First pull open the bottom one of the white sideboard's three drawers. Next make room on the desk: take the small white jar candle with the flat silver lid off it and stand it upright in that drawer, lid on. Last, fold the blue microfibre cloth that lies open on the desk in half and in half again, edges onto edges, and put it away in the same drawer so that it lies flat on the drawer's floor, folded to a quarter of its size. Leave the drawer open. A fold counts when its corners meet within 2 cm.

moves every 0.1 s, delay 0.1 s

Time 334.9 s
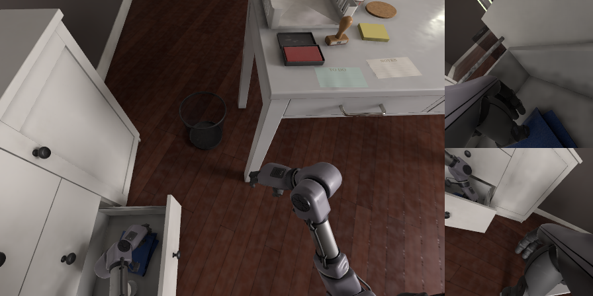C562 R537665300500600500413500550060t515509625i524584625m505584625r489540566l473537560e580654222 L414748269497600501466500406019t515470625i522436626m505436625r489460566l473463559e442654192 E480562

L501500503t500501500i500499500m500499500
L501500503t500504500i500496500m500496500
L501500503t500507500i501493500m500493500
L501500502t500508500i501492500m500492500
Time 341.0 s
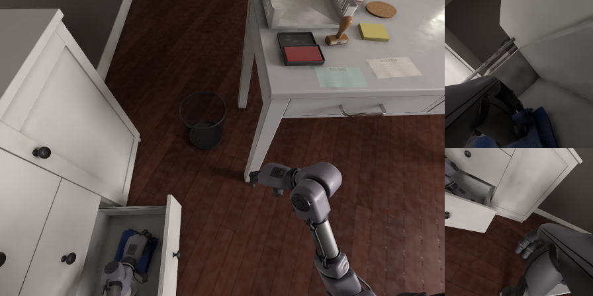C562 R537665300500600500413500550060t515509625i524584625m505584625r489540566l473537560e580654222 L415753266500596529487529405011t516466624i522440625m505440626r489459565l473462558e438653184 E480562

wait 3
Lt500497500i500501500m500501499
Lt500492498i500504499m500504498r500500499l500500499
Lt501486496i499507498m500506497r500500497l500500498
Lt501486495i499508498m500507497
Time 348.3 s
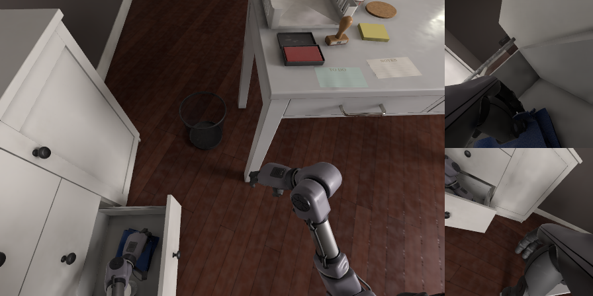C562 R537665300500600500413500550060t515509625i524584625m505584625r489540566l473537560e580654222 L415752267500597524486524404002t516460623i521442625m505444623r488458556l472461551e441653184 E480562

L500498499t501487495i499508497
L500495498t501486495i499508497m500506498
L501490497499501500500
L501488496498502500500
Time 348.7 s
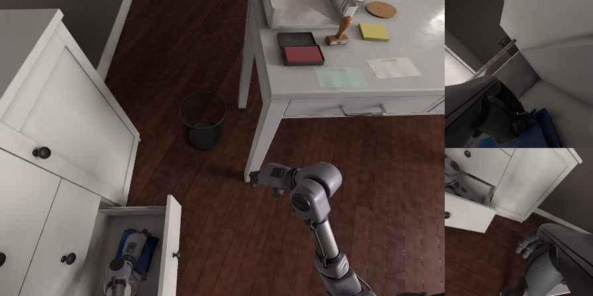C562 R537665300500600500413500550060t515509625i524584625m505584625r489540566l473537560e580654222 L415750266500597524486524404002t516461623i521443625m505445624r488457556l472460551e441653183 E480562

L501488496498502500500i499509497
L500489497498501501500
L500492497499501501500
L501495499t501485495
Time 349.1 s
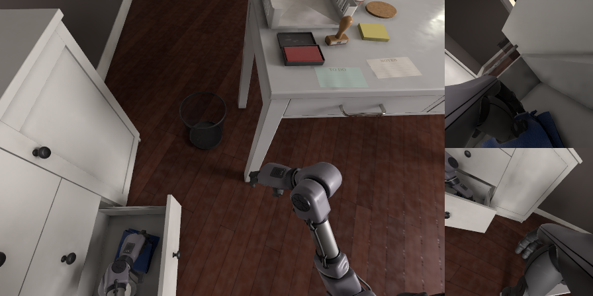C562 R537665300500600500413500550060t515509625i524584625m505584625r489540566l473537560e580654222 L415745264500598521483521404002t516461623i521443625m505445624r488457556l472460551e443653178 E480562

L500498499
hold
Li499510497m500506497
Lt501485494
L501500500500501500500m500507497
L501500499500502500500t501484494
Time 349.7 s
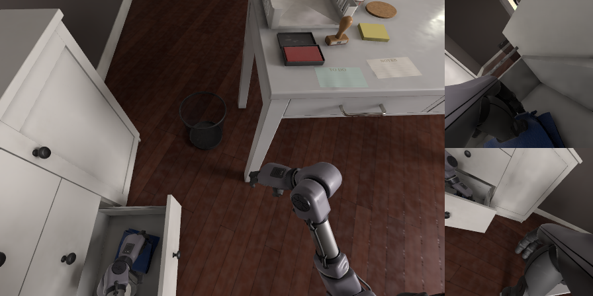C562 R537665300500600500413500550060t515509625i524584625m505584625r489540566l473537560e580654222 L415744264500598522483521404002t516461624i521443626m505445624r488457556l472460551e443653176 E480562

L502500496500504500500
L502500493500506500500
L503500492500507500500i499510496
L503500491500508499500
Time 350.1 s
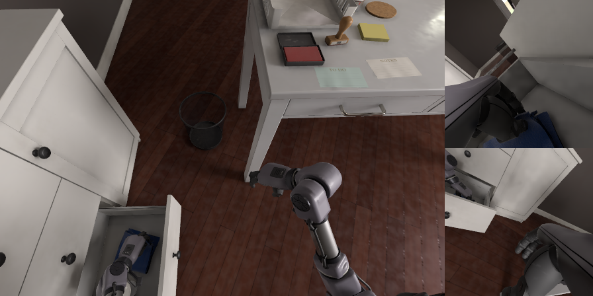C562 R537665300500600500413500550060t515509625i524584625m505584625r489540566l473537560e580654222 L416744263501598522478521405002t516461624i521443626m505445624r488457556l472460551e442653175 E480562

L503501492500508499500
L503502495500506500500
L502504498500504500500
L502507500
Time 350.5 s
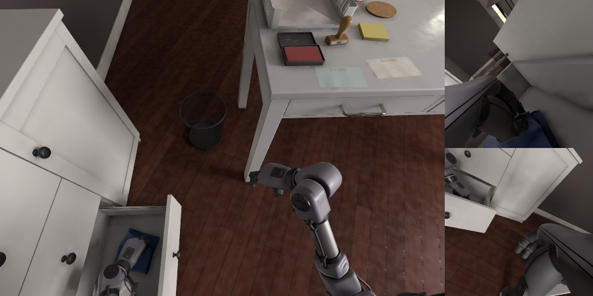C562 R537665300500600500413500550060t515509625i524584625m505584625r489540566l473537560e580654222 L418745260503598521468521408001t516461624i521443626m505446624r488457556l472460551e440652175 E480562

L501509502
L500509503
L499509503
L499508503499499500500
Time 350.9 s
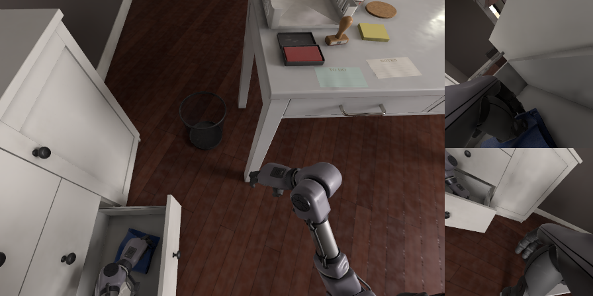C562 R537665300500600500413500550060t515509625i524584625m505584625r489540566l473537560e580654222 L418748260504598521467521408001t516461624i521443626m505446624r488457556l472460551e439652178 E480562

L499507502
L500504501
L500503500
hold
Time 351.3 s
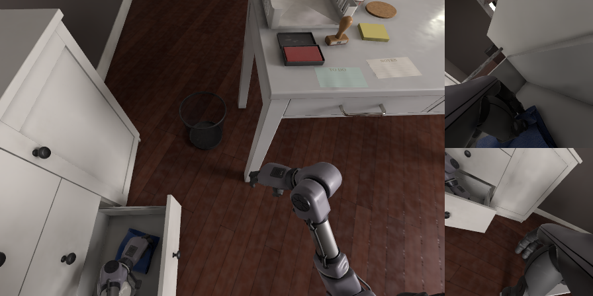C562 R537665300500600500413500550060t515509625i524584625m505584625r489540566l473537560e580654222 L418751261504598521468521408001t516461624i521443626m505446624r488457556l472460551e439653181 E480562

hold
hold
L500497499
L500494499
L500490498499499501500
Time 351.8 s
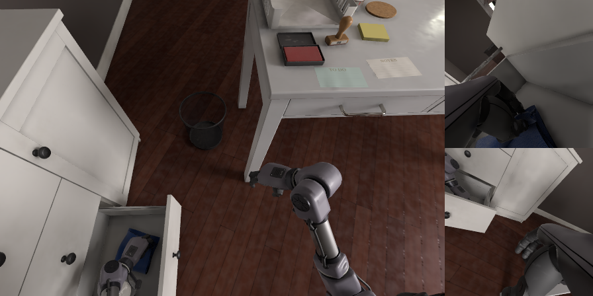C562 R537665300500600500413500550060t515509625i524584625m505584625r489540566l473537560e580654222 L418751261504598521468521408001t516461624i521443626m505446624r488457556l472460551e439653181 E480562

L499487497498499501500
L499484495497500501500
L498483494497500501500
L497484493496500501500
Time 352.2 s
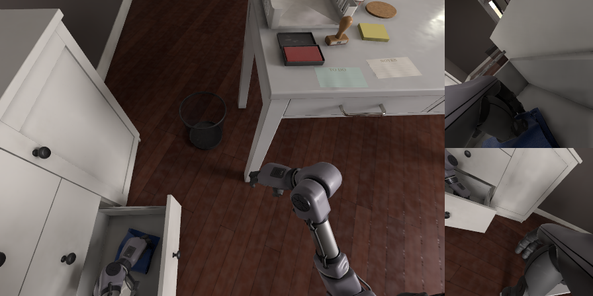C562 R537665300500600500413500550060t515509625i524584625m505584625r489540566l473537560e580654222 L417745260503598518468518407001t516461624i521443626m505446624r488457556l472460551e440652176 E480562

L497486491496500501500
L497487490496500502500
L497489489496500502500
L496491489496500501500
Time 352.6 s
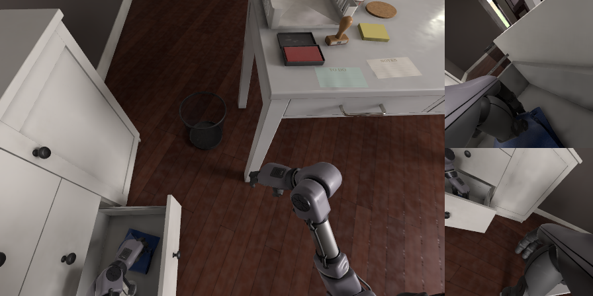C562 R537665300500600500413500550060t515509625i524584625m505584625r489540566l473537560e580654222 L416739256501599513468512406001t516461624i521443626m505446624r488457556l472460551e441651169 E480562

L496493489497500501500
L496494492
L498496494499500500500
hold
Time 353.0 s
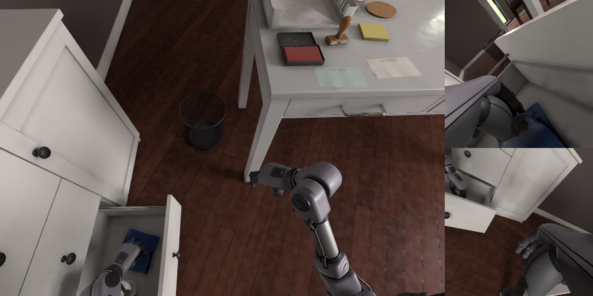C562 R537665300500600500413500550060t515509625i524584625m505584625r489540566l473537560e580653222 L414736251499600508468508406001t516461624i521444625m505446624r488457556l472460551e441650165 E480562

hold
hold
hold
L499500500
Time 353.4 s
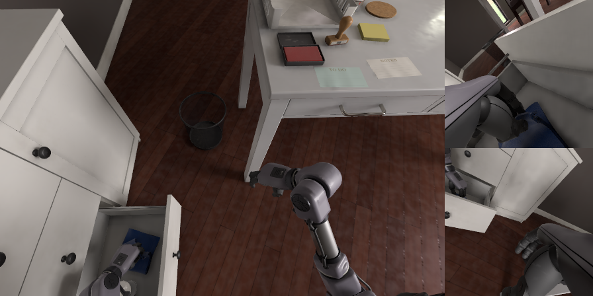C562 R537665300500600500413500550060t515509625i524584625m505584625r489540566l473537560e580654222 L414736251499600508468507406001t516461624i521444625m505446624r488457556l472460551e440650164 E480562

hold
L499498499
L499495498499500501500
L498491495
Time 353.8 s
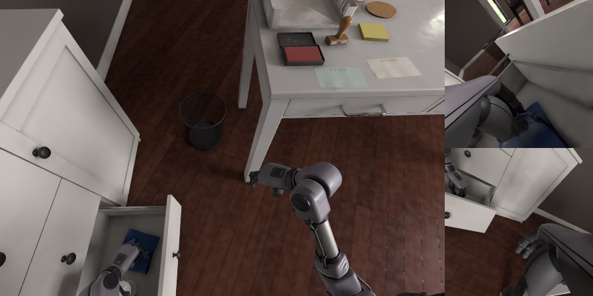C562 R537665300500600500413500550060t515509625i524584625m505584625r489540566l473537560e580654222 L414735250499600508468507406001t516461624i521444625m505446624r488457556l472460551e440650164 E480562

L496488494498500500500
L495487493498500500500
L495488493498500501500
L495490491
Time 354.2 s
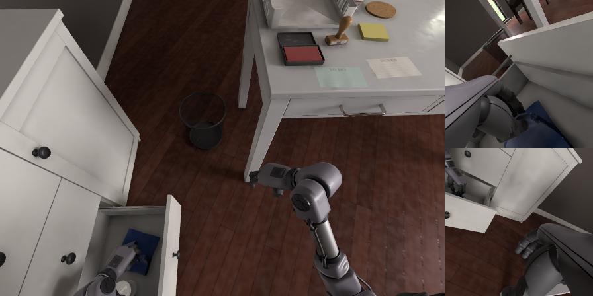C562 R537665300500600500413500550060t515509625i524584625m505584625r489540566l473537560e580653222 L412730248498600505468504405001t516461624i521444625m505446624r488457556l472460551e439648160 E480562

L496492490498500500500
L495493490498500500500
L494495489
L494496489499500501500
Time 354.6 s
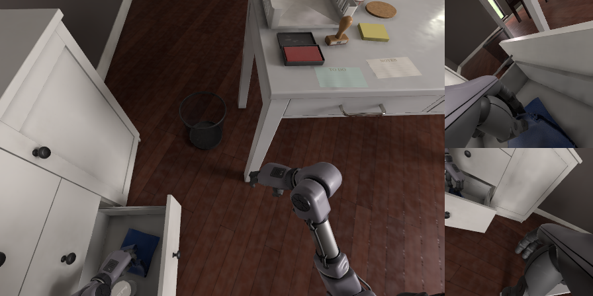C562 R537665300500600500413500550060t515509625i524584625m505584625r489540566l473537560e580654222 L410727244497600503468502405001t516461624i521444625m505446624r488457556l472460551e436646156 E480562

L494497490
L496498492499500500500
L498498495499500500500
hold
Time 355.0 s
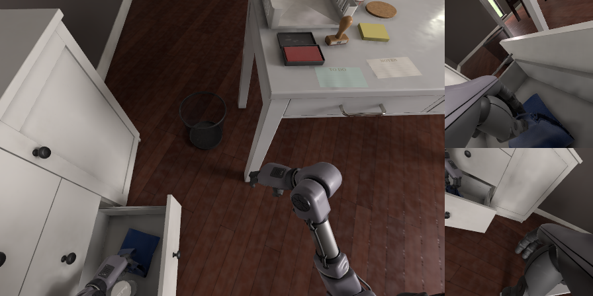C562 R537665300500600500413500550060t515509625i524584625m505584625r489540566l473537560e580653222 L408726240497600502468501405001t516461624i521444625m505446624r488457556l472460551e433643152 E480562

hold
hold
hold
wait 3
L501501503
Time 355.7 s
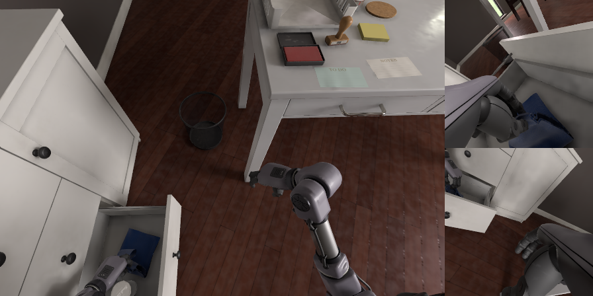C562 R537665300500600500413500550060t515509625i524584625m505584625r489540566l473537560e580654222 L408726240497600501468500405001t516461624i521444625m505446624r488457556l472460551e433643152 E480562

L503501506501500500500
L506502511502500499500
L508504515502500499500
L509506518503500499500
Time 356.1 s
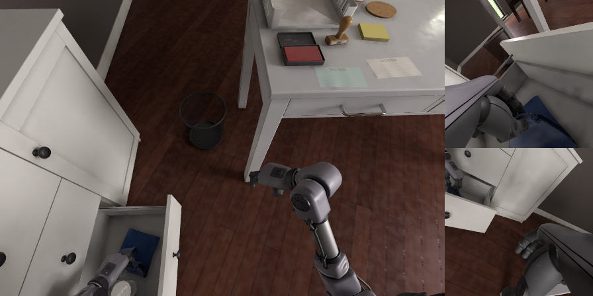C562 R537665300500600500413500550060t515509625i524584625m505584625r489540566l473537560e580654222 L409726242497600503468502405001t516461624i521444625m505446624r488457556l472460551e435644154 E480562

L510508518503500499500
L510510517503500499500
L509512516503501499500
L507513514503501499500
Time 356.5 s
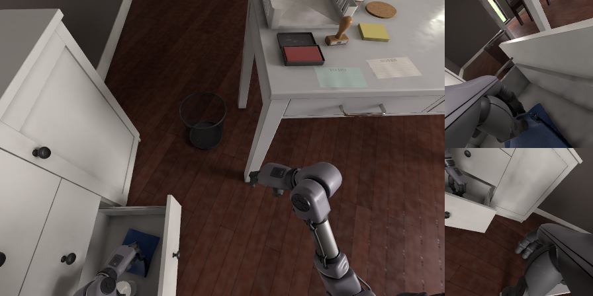C562 R537665300500600500413500550060t515509625i524584625m505584625r489540566l473537560e580654222 L414730250499600507468506405001t516461624i521444625m505446624r488457556l472460551e439648160 E480562

L506513513504501499500
L506513511504501499500
L505514510504501499500
L504514508503501499500
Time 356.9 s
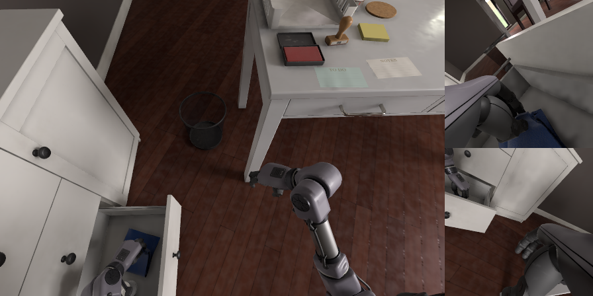C562 R537665300500600500413500550060t515509625i524584625m505584625r489540566l473537560e580654222 L416735255501599512467511406001t516461624i521444625m505446624r488457556l472460551e441651166 E480562

L503513507503500499500
L502513507503500499500
L501513506503500499500
L501512505
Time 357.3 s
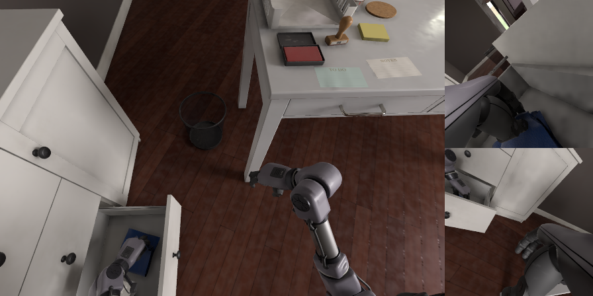C562 R537665300500600500413500550060t515509625i524584625m505584625r489540566l473537560e580654222 L418742259502599517466516407001t516461624i521443626m505446624r488457556l472460551e441652172 E480562

L500511504502499499500
L500510503502499499500
L499509502502499500500
L499507502
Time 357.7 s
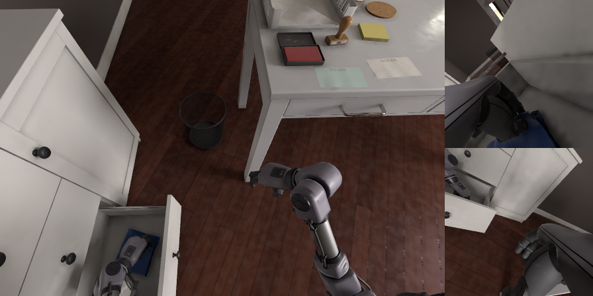C562 R537665300500600500413500550060t515509625i524584625m505584625r489540566l473537560e580654222 L418746260503598519468519407001t516461624i521443626m505446624r488457556l472460551e440652176 E480562

L499505502501500500500
hold
hold
hold
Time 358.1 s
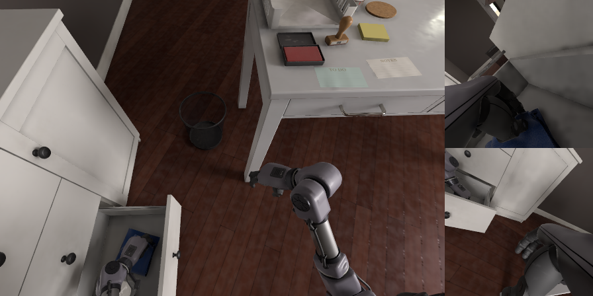C562 R537665300500600500413500550060t515509625i524584625m505584625r489540566l473537560e580654222 L418748261503598521468521408001t516461624i521443626m505446625r488457556l472460551e440653179 E480562

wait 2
L500497499
L500493498499499500500
L499487495497498501500
L499482494496497501500
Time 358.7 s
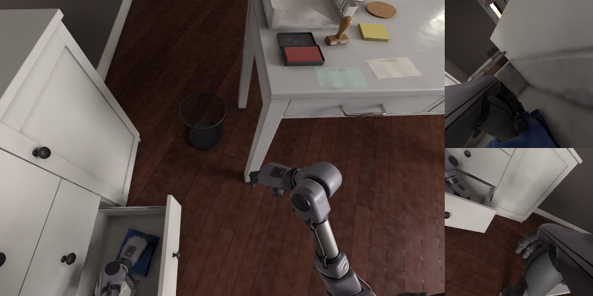C562 R537665300500600500413500550060t515509625i524584625m505584625r489540566l473537560e580654222 L418747261503598521468521408001t516461624i521443626m505446625r488457556l472460551e440652177 E480562

L498480492496497501500
L497480491496497501500
L495480489496497502500
L495481488496497502500
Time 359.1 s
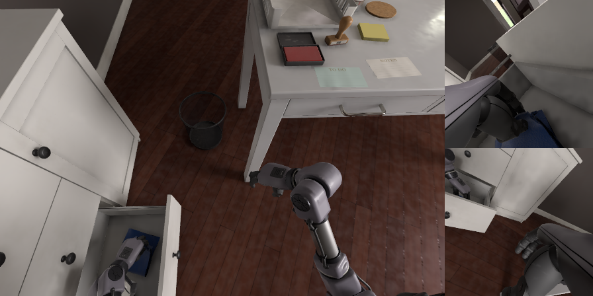C562 R537665300500600500413500550060t515509625i524584625m505584625r489540566l473537560e580653222 L417739257501599514472514405001t516461624i521443626m505446624r488457556l472460551e442652169 E480562

L494483486496497502500
L493484485496496502500
L491486484496495503500
L490488484496494504500
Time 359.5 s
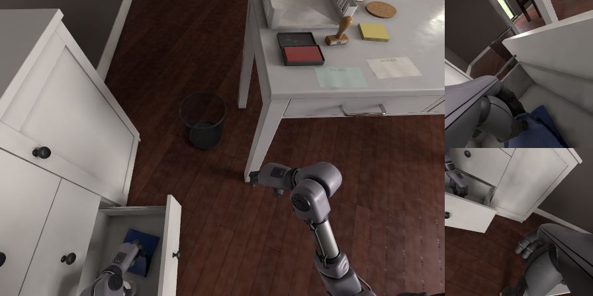C562 R537665300500600500413500550060t515509625i524584625m505584625r489540566l473537560e580653222 L414731252497600509476508403001t516461624i521443625m505446624r488457556l472460551e443649161 E480562

L489492485496492505500
L488495487497491505500
L486500492498490506500
L483506495498489507500
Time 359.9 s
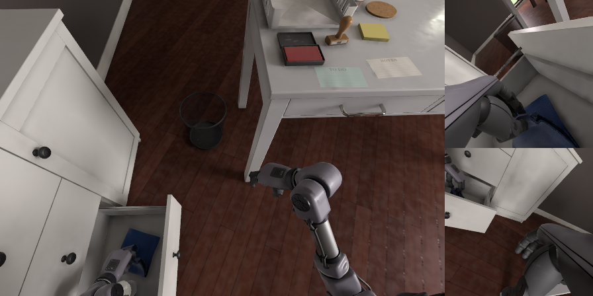C562 R537665300500600500413500550060t515509625i524584625m505584625r489540566l473537560e580653222 L409727245491600503487502401001t515461624i521444625m505446624r488457556l472460551e444647155 E480562

L482510499499488506500
L483510502500488506500
L487508502500490505500
L492506502500493504500
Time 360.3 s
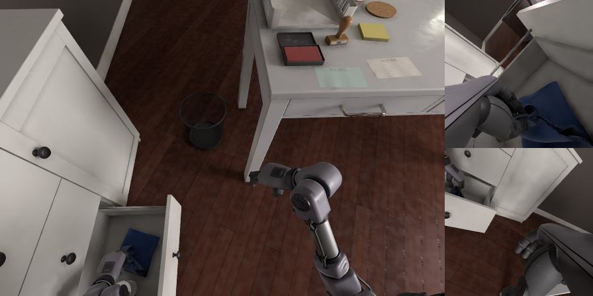C562 R537665300500600500413500550060t515509625i524584625m505584625r489540566l473537560e580654222 L403730244484599500501500400001t515461624i521444625m505446624r488457556l472460551e446649157 E480562

L496503501
hold
hold
hold
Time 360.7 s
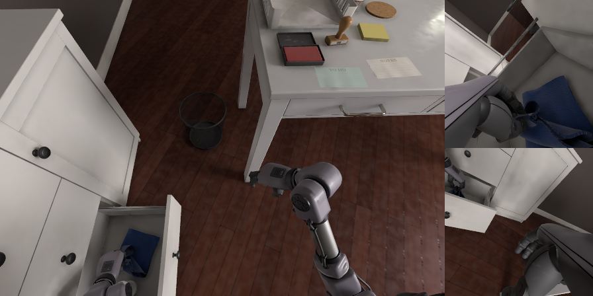C562 R537665300500600500413500550060t515509625i524584625m505584625r489540566l473537560e580654222 L399732244479598498509500400001t515461624i521444625m505446625r488457556l472460551e448649159 E480562

hold
hold
L500501500500502501500
L500501501499505502500
L501501501499509502500
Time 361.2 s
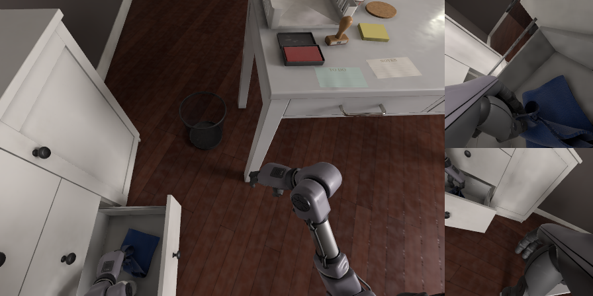C562 R537665300500600500413500550060t515509625i524584625m505584625r489540566l473537560e580654222 L399732244479598498508500400001t515461624i521444625m505446625r488457556l472460551e448649159 E480562

L501501502498512503500
L501502502498515504500
L502502502498515504500
L502502502498516504500
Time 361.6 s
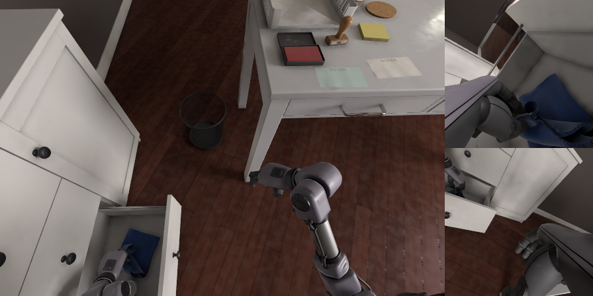C562 R537665300500600500413500550060t515509625i524584625m505584625r489540566l473537560e580654222 L400733245473596500489497401001t515461624i521444625m505446624r488457556l472460551e446649160 E480562

L502501503498516505500
L502502502498516505500
L502502502498516505500
L502503502498516504500
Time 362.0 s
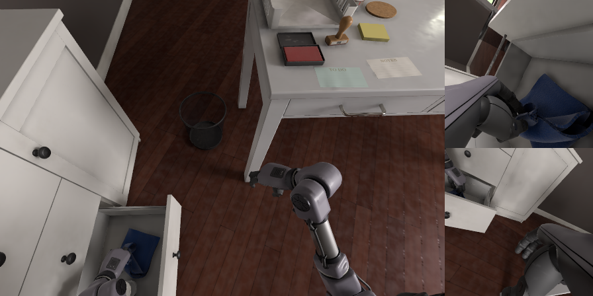C562 R537665300500600500413500550060t515509625i524584625m505584625r489540566l473537560e580654222 L400733246467594505467493406001t516461624i521444625m505446624r488457556l472460551e444649160 E480562

L502503503498516504500
L502504504499516504500
L503505505499516505500
L504506505499515505500
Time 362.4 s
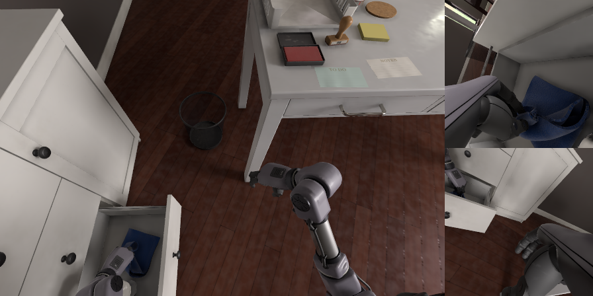C562 R537665300500600500413500550060t515509625i524584625m505584625r489540566l473537560e580654222 L401734248463592510449489414001t516461624i521444625m505446624r488457556l472460551e442650162 E480562

L504506505499516504500
L503505505499516504500
L502504505500514504500
L502504503500510503500
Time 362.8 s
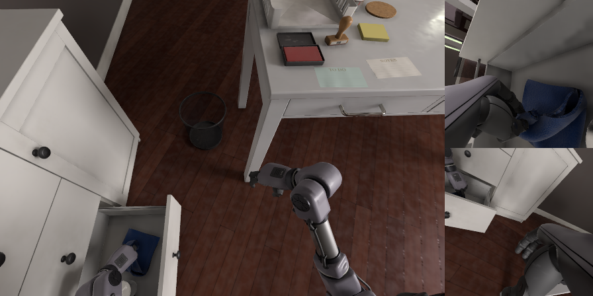C562 R537665300500600500413500550060t515509625i524584625m505584625r489540566l473537560e580654222 L402737250460590519431483430001t517461624i521443626m505446624r488457556l472460551e441651166 E480562

L502503502500507502500
hold
hold
hold
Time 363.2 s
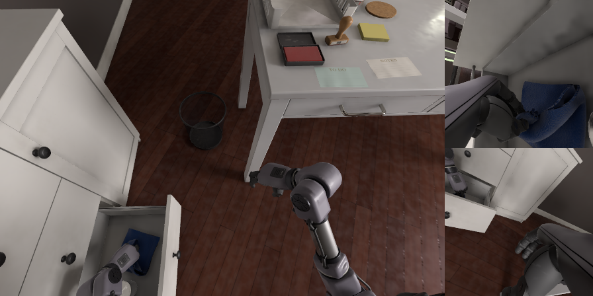C562 R537665300500600500413500550060t515509625i524584625m505584625r489540566l473537560e580654222 L403738251459589522425482436001t517461624i521443626m505446624r488457556l472460551e441651168 E480562

hold
hold
hold
L499500500
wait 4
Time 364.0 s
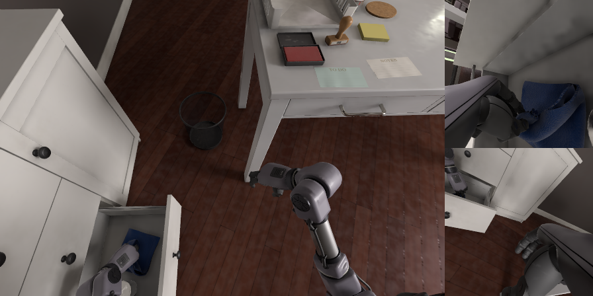C562 R537665300500600500413500550060t515509625i524584625m505584625r489540566l473537560e580654222 L403738251459589522425482436001t517461624i521443626m505446624r488457556l472460551e441651168 E480562

L503500499499500498500
L506499498497500496500
L510499497496500494500
L514499497495500491500
L517501497495499489500
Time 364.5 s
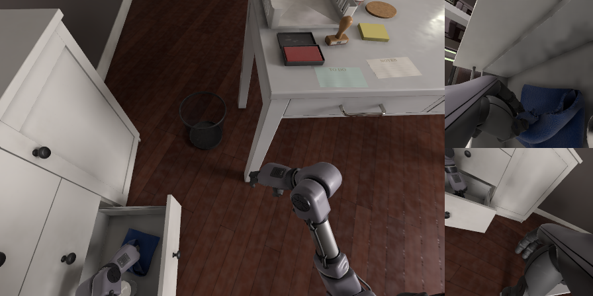C562 R537665300500600500413500550060t515509625i524584625m505584625r489540566l473537560e580654222 L404738250462591520425483436001t517461624i521443626m505446624r488457556l472460551e441651168 E480562

L517503497495498488500
L517506497496496487500
L516508498497496486500
L515509498498496486500
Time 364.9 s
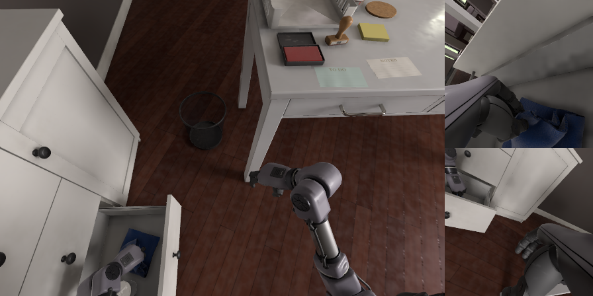C562 R537665300500600500413500550060t515509625i524584625m505584625r489540566l473537560e580654222 L413739249479597512424491435001t517461624i521443626m505446624r488457556l472460551e440651170 E480562

L513508498498496488500
L511506498498497491500
L508504499499498494500
L504502499500499496500
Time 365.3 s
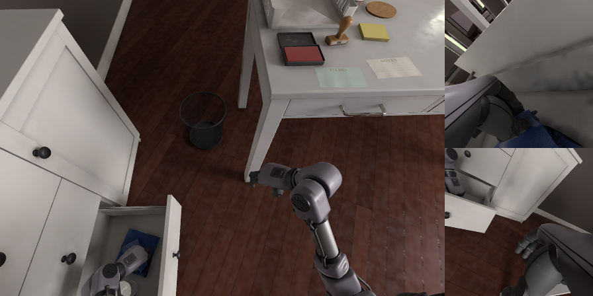C562 R537665300500600500413500550060t515509625i524584625m505584625r489540566l473537560e580654222 L419743248495600508428502431001t517461624i521443626m505446624r488457556l472460551e439651172 E480562

hold
hold
hold
hold
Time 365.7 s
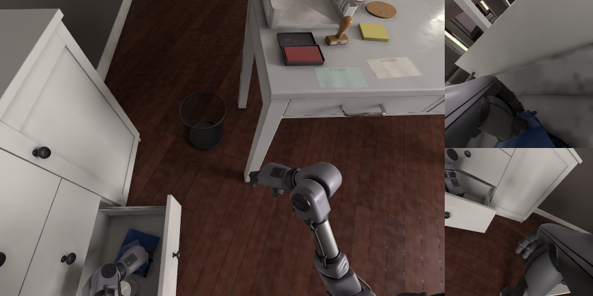C562 R537665300500600500413500550060t515509625i524584625m505584625r489540566l473537560e580654222 L420743247498600508428504430001t517461624i521443626m505446624r488457556l472460551e438651173 E480562

L500500502500498499500
L500500505501495498500
L499500509503491497500
L498500512504489496500
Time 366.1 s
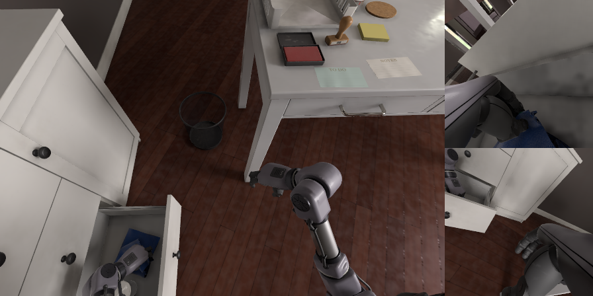C562 R537665300500600500413500550060t515509625i524584625m505584625r489540566l473537560e580654222 L420743249499600509432506427001t517461624i521443626m505446624r488457556l472460551e438651173 E480562

L498501514504487495500
L497502516505485495500
L497504516505485496500
L497506514504485497500
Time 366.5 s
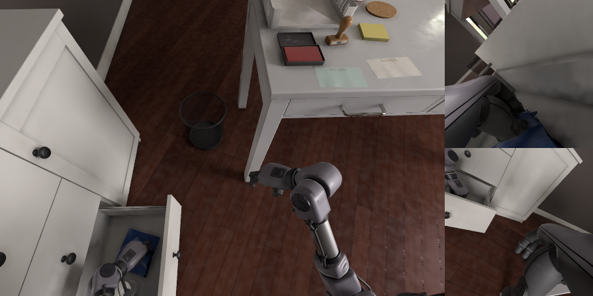C562 R537665300500600500413500550060t515509625i524584625m505584625r489540566l473537560e580654222 L419744255504599515448515416001t516460624i521443626m505446625r488457556l472460551e438652174 E480562

L498508512503487497500
L497508511503488498500
L497507508502491499500
L498505505501494500500
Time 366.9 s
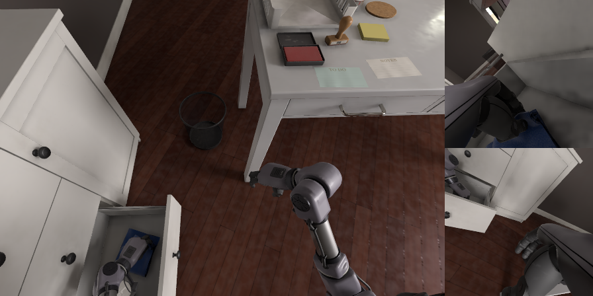C562 R537665300500600500413500550060t515509625i524584625m505584625r489540566l473537560e580654222 L418747260504598520465520409001t515460624i521443626m505445625r488457556l472460551e439652177 E480562

hold
hold
hold
L500502500502500500500t503476489i499515494m500511494
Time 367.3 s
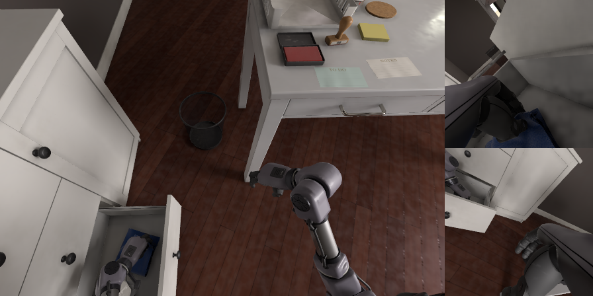C562 R537665300500600500413500550060t515509625i524584625m505584625r489540566l473537560e580654222 L418748261504598521468521408001t515460624i521443626m505445625r488457556l472460551e439652179 E480562

L500503500504500499500t503472487i499517493m500513493r500500501
L500504499505500498500t502479491i499514495m500510495r500501503l500501502
L499504499505500498500t501493498i500505498m500502499r500501505l501502505
L499502500504500498500t500504500i500499499m500497500r500501505l501502507
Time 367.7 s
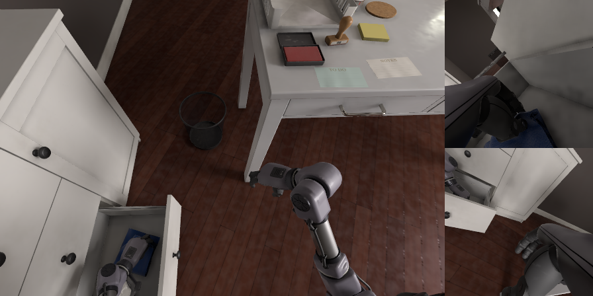C562 R537665300500600500413500550060t515509625i524584625m505584625r489540566l473537560e580654222 L418749261505596526468526409001t515460624i521443626m505445625r488458558l472461552e438652179 E480562

L500500502t500504500i500500499m500498500r500501506l500501506
L501500503t499507500i500497499m500495500r500501505l500500504
L502500503t499505501i500498500m500497500r500501504
L501499502t500506500i500495500m500495500
